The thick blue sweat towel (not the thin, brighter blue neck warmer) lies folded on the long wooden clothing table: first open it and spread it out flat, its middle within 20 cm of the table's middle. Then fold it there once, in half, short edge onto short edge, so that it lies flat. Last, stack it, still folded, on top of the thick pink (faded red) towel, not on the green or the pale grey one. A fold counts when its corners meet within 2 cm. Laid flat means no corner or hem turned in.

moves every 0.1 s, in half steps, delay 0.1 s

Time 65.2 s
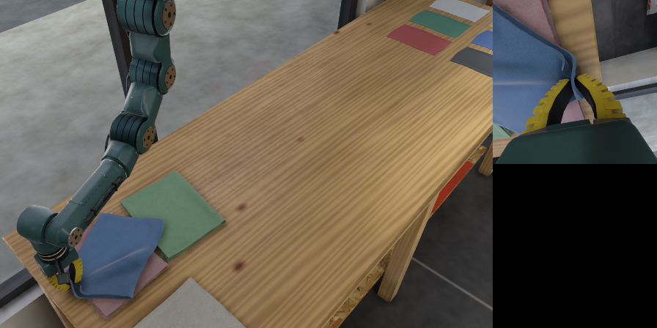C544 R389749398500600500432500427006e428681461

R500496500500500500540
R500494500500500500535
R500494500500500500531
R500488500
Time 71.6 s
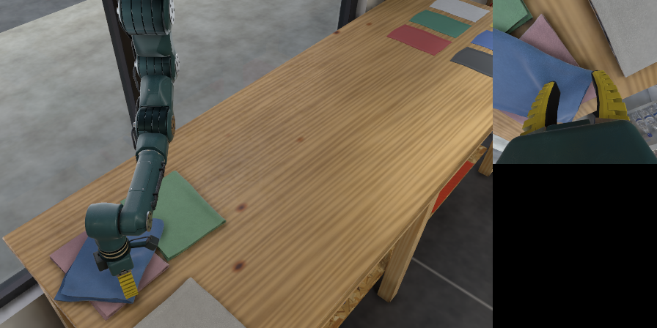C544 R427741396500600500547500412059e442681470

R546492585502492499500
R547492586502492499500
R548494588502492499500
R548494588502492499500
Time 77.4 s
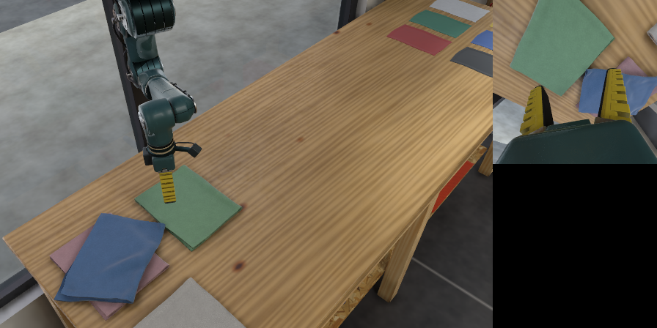C544 R445719453501600501515500401091e426677524

R436472463499536503500
R431474466499536503500
R426476469499536503500
R421478473501536502500
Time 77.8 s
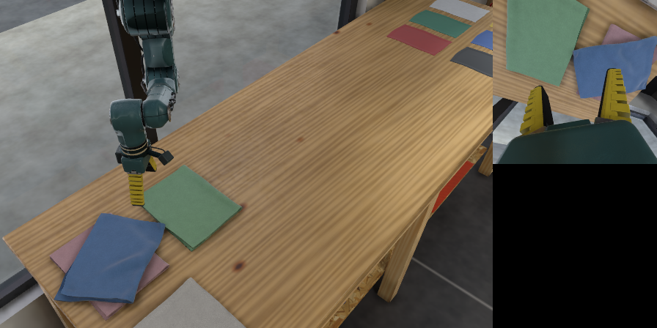C544 R431713445501600500487500401091e439680517

R418480476501536502500
R417480475499536503500
R417482475499536503500
R417482477499536503500
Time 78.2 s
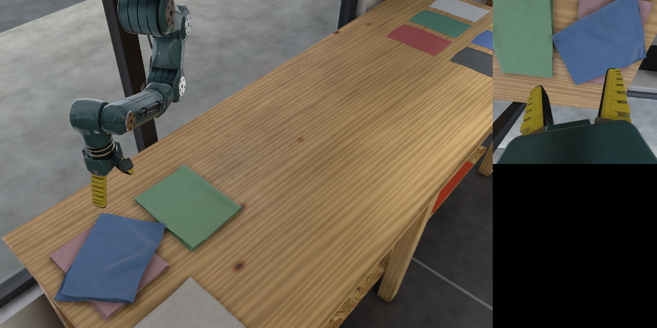C544 R413709440501600500461501408091e444676505

R417482477500536504500
R417482475500536504500
R423482476499534503500
R452488486499522503500
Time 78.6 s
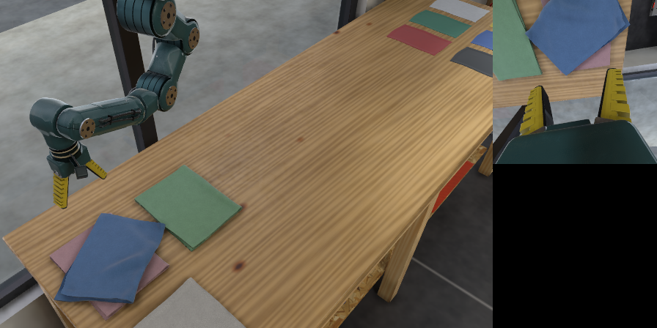C544 R395705435501600501438501422091e440672492

R484496496
hold
hold
R495530468500504500492
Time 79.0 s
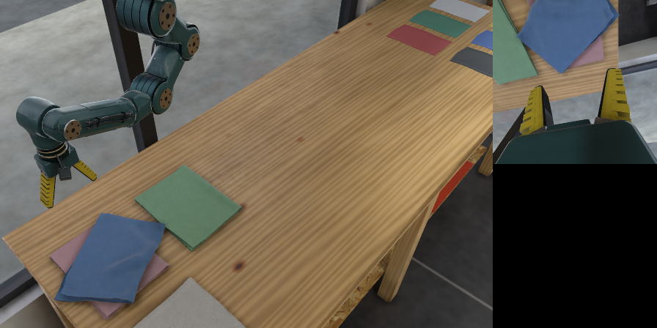C544 R391704434500600500433500426091e437671487

R489560439500510500482
R488570426500510500500
R489570427498510501481
R487570427498510501500e483500452
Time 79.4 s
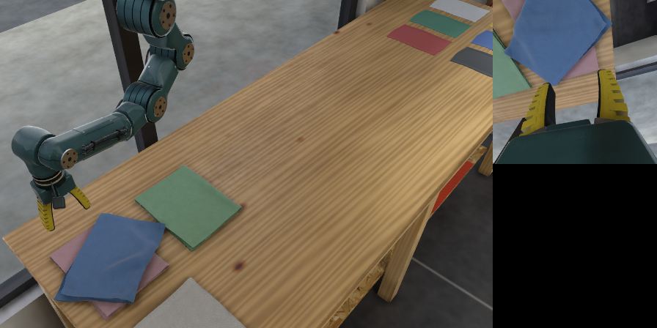C544 R390715423500600501429501429074e434672480

R488570428498510501488e481496448
R488570426497510502500
R489572427497510502488
R488570426497510502500
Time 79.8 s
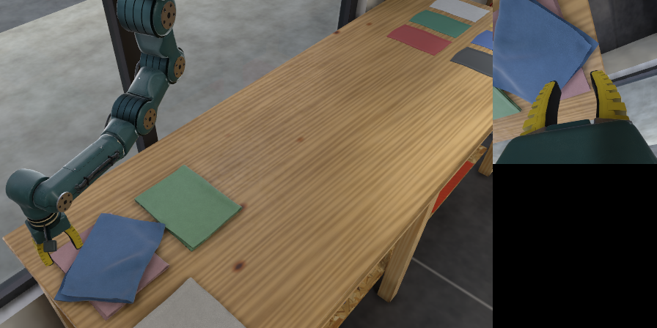C544 R387732405500600501423501436054e430672468

R488564433498510501500
R493538457
R498512485496502500500
hold
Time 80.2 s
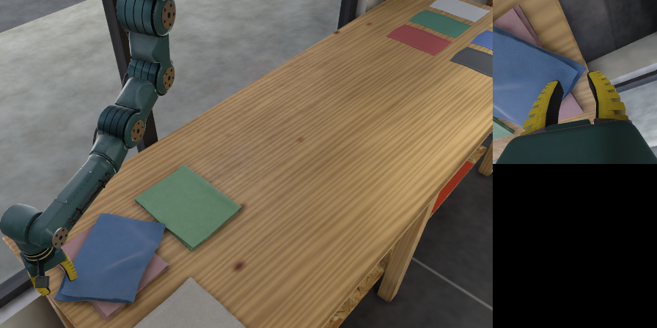C544 R385743394500600501420501440047e425670455

hold
hold
hold
R503510498508500490494
R504520495515500482491
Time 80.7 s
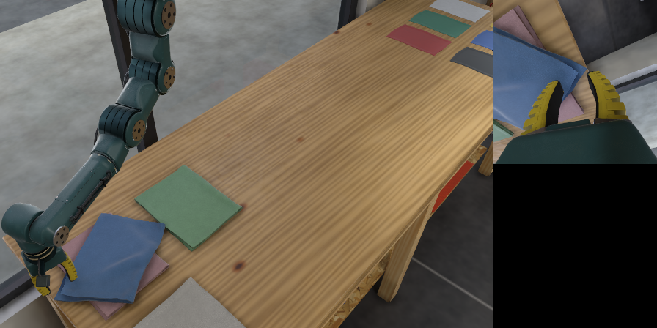C544 R385743394500600499420500440047e425671455

R503520493515502482500
R506522499514502485500
R504524500508500490500
R502522499502500496490
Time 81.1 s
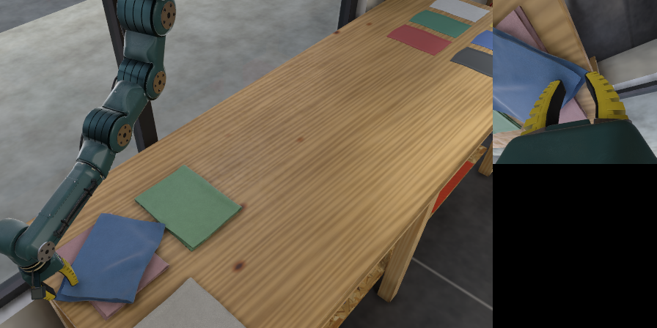C544 R386748393513599511420517442039e419665444

R505516504
R508506505498500501487
R508500505
R510500508500500500490
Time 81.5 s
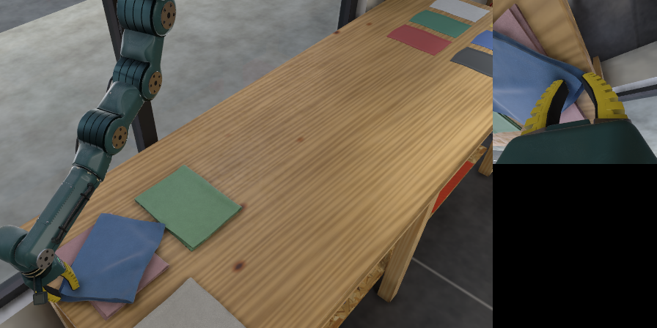C544 R387751393515598511421519442024e419665443

R509498507500500500490
R509500507500500500492
R509502507500500500494
R509500507
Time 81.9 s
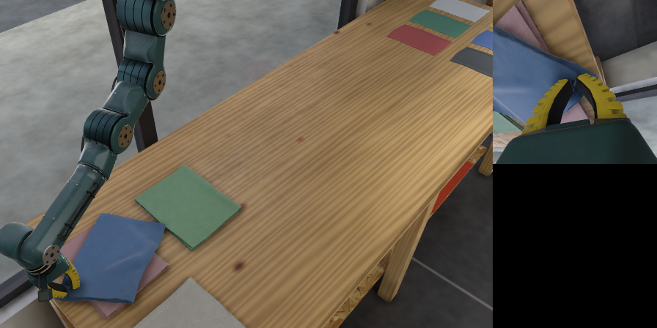C544 R389751395514598511421518442006e421667446

R505498504
R503496501498500501500
R496494498491500512500e518524531
R493494497484500524500
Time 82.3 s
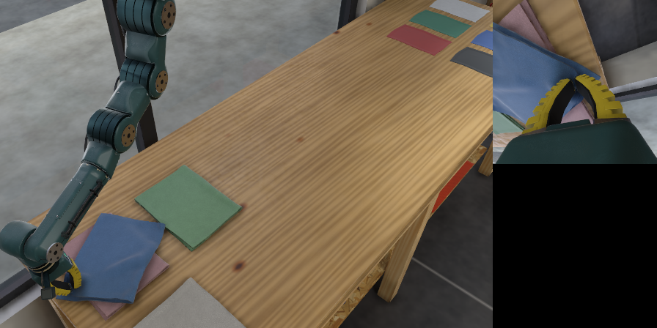C544 R390750396514598511421518442004e422668448

R490496494484500521500
R484498489489500513513
R485498490
R496498498499500503531
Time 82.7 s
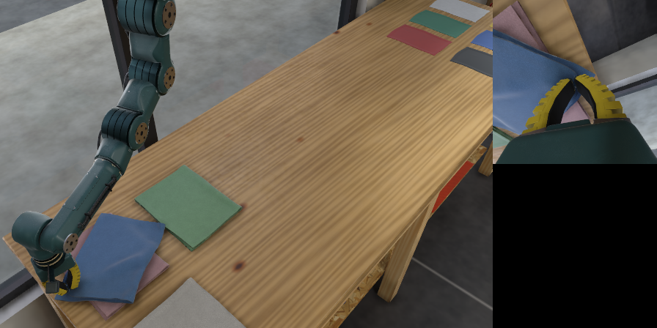C544 R387749394500600500419500441007e426673455

R500494500
R500492500500500500519
R500488500
R499478503500498500505
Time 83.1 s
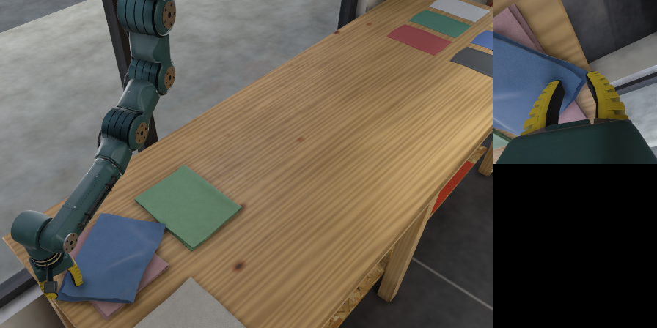C544 R387748394499600500419499441047e426673455

R496448509500496500500
R492422521500494500517
R486418539502488499500
R482432552502484499500
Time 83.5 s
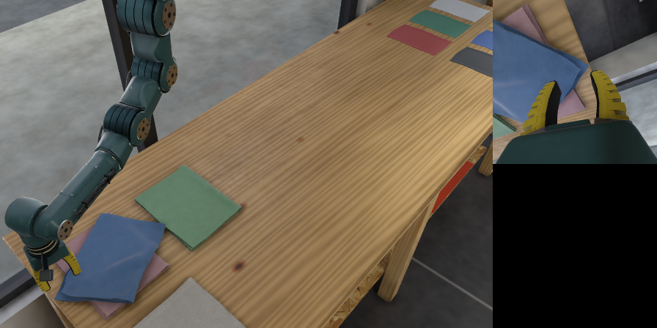C544 R386737396499600499421499439061e427672459

R486460536502490499500
R497486514502496499500
R500498500
hold
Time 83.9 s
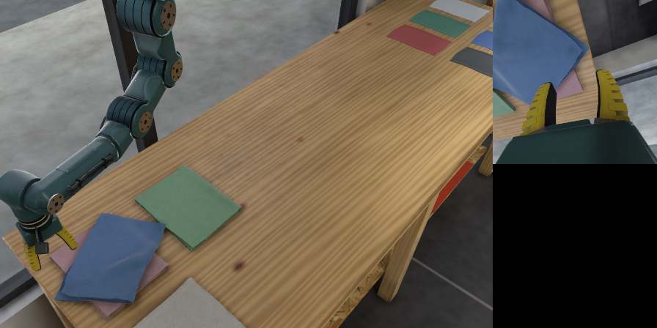C544 R384728403499600500426499433070e428671464

hold
hold
R507538480505508492486
R513576460509518488474
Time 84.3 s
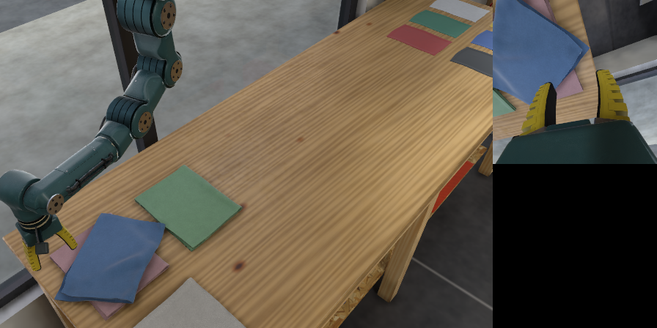C544 R384729403500600500425500433070e428671464

R515588451509520488500
R515584459507518489500
R509564476505510492500
R504542491
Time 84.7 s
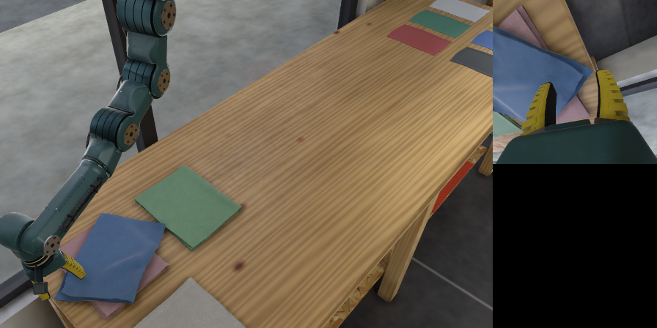C544 R387748394510599508418513445069e422669450

R507524503498502501467
R509508504498502501468
R509500507498500501500
R509500507498500501490
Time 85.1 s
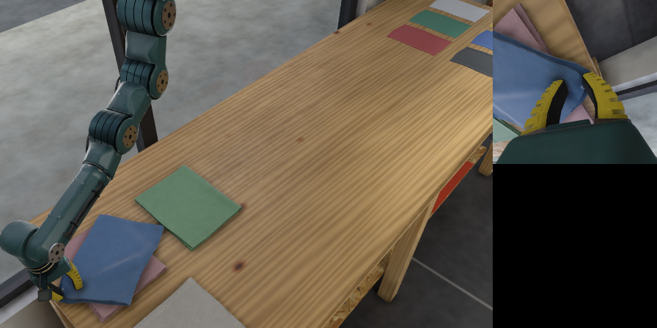C544 R388751394511599507417513445024e422669448

R510502508500500500490
R511502507500500500490
R511502507500500500492
R511502507500500500495
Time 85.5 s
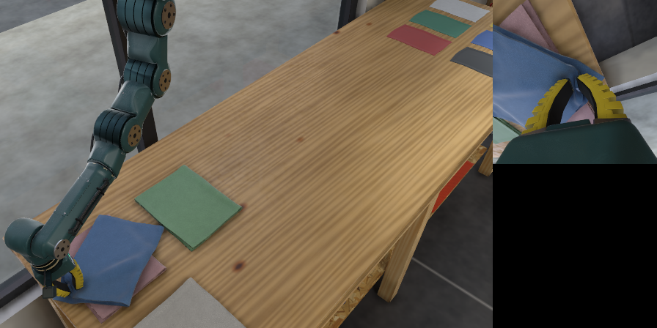C544 R390751396510599507417512445009e424671451

R508498505
R502498503
R497494499
R496492498
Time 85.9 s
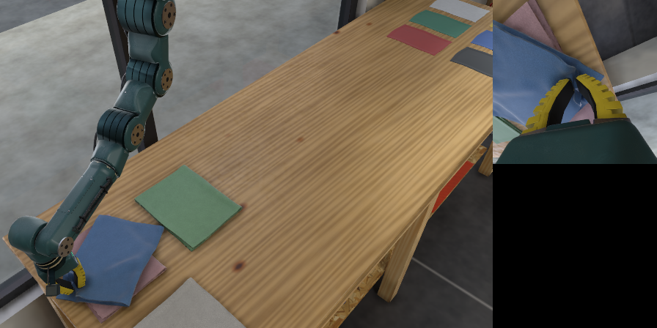C544 R391751397511599507417513445006e425672453

hold
hold
hold
hold
R489496493493500511500
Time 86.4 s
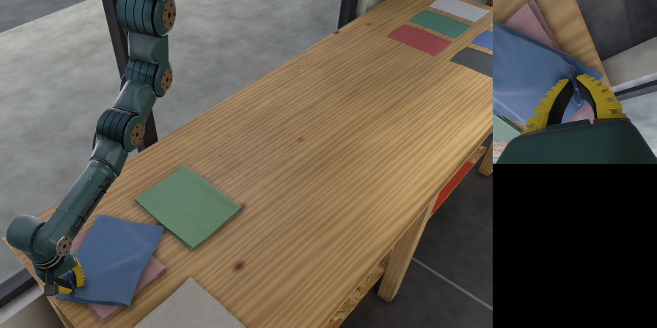C544 R391750396511599507417513445006e425671452

R477494485487500522500
R477500485490500515500
R476500484
R484500489
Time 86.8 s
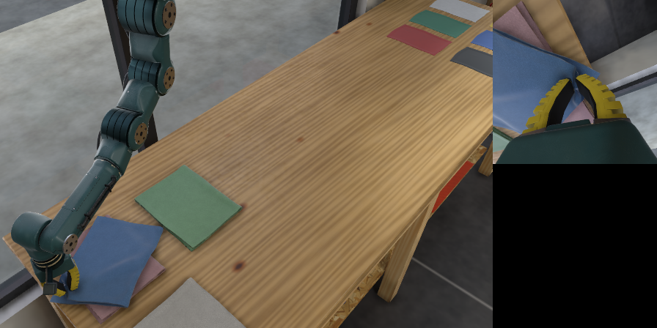C544 R387750394501600500417501445006e426673455

hold
R501502502
hold
R500500500500500500515
R500498500
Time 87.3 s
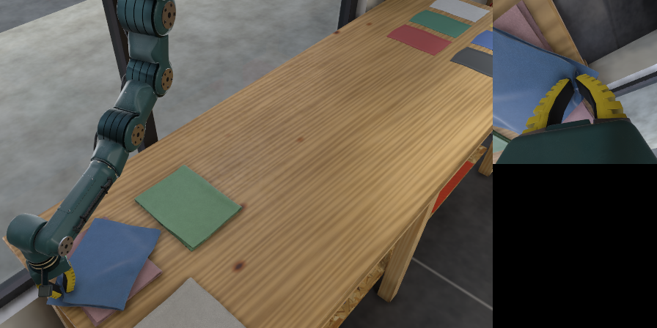C544 R386750393501600500417501445006e425672453

R500496500500500500537
R500494500
R500492500500500500521
R500488500
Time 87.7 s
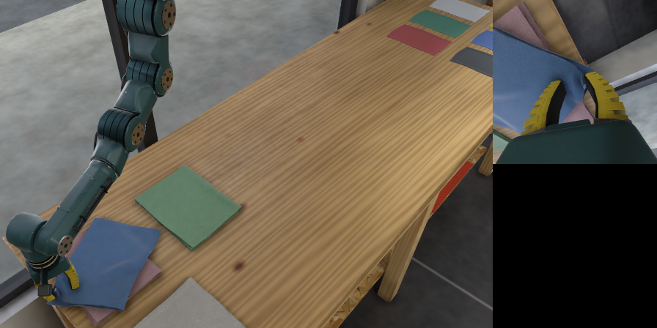C544 R386749393501600500417501445043e425672453

R501478502500500500504
R498452508500498500500
R495428519500494500517
R495426538500490500500
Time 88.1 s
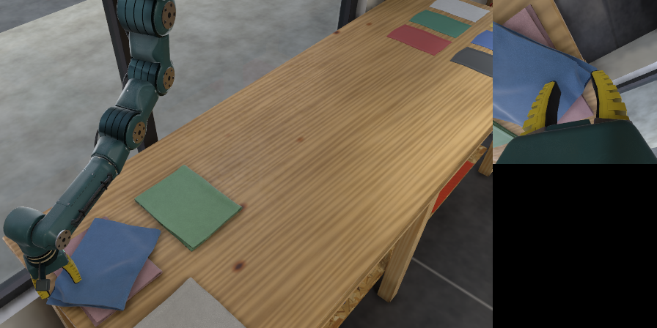C544 R386743393500600500417500444057e426672455

R492436553502486499527
R489440564502482499500
R489442560502482499500
R495464538502490499500
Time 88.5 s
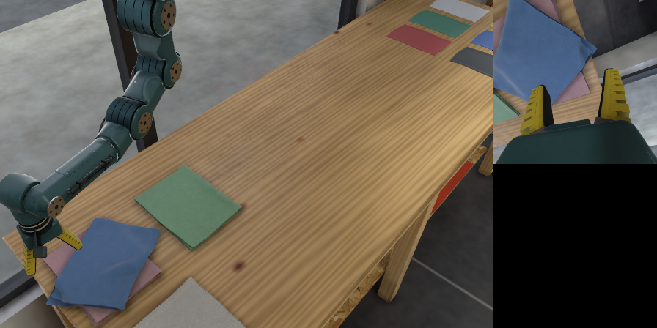C544 R384727404500600499423500436092e428672465

R498488513
hold
hold
hold
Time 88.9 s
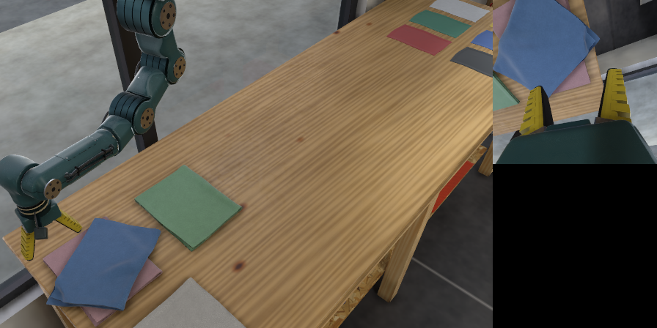C544 R383723409500600500426500433092e428671468

hold
hold
hold
hold
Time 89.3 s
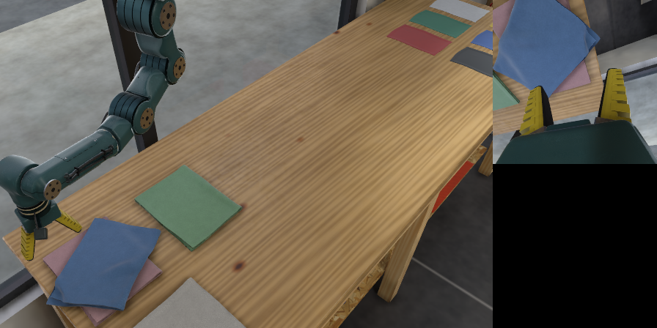C544 R383723409500600500426500433092e428671468

hold
hold
hold
hold
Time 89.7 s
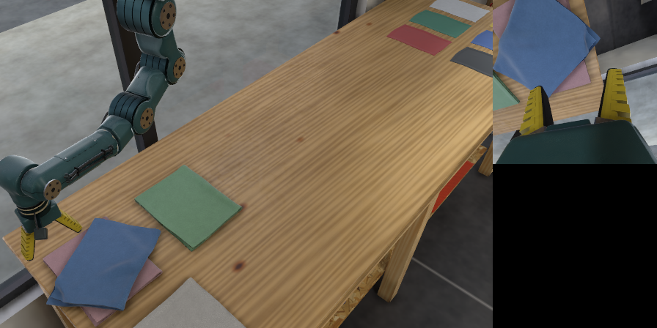C544 R383723409500600500426500433092e428671468

done
